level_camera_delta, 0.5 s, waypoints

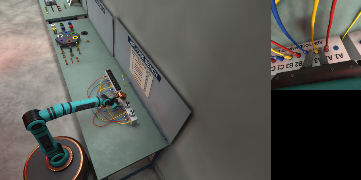R -36 1391 935, 60 74 31, -45 0 89, 21. Base. Camera 1450, 7 77 63, 100 -9 0

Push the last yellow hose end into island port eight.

R475421518498486499499 B500500500
